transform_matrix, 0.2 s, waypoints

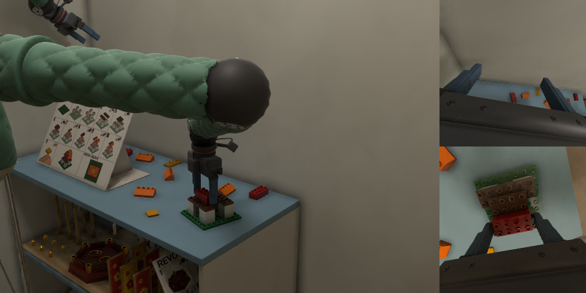R 563 -381 73, 0 0 -100, -22 -97 0, 74. L 705 380 440, 75 -18 -64, -8 -98 18, 110. Base. Camera -312 -1281 643, 68 66 -32, 69 -72 -1
right matrix: 0.975 -0.223 -0.003 0.563 -0.223 -0.975 -0.002 -0.381 -0.002 0.003 -1.000 0.073; gripper: 0.074
left matrix: 0.656 -0.081 0.750 0.705 0.083 -0.981 -0.178 0.380 0.750 0.179 -0.637 0.440; gripper: 0.110
base: 0.000 0.000 0.000

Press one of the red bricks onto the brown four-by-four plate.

right matrix: 0.975 -0.223 -0.003 0.563 -0.223 -0.975 -0.001 -0.381 -0.002 0.002 -1.000 0.072; gripper: 0.078
